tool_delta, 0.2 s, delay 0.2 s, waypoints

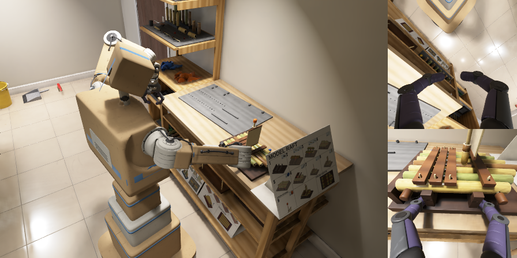R 214 979 1047, 74 47 47, 54 0 -84, 101, tips 0 -59 146, 0 58 147. L -234 818 1323, -7 100 2, -99 -7 9, 28, tips 0 22 130, 0 -22 131. Base. Camera 1010, 0 60 80, 100 -1 0

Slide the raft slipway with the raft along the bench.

R504500508501501499484t500531499i500454495 L500500500501501500501t500500500i500500500 B500499500
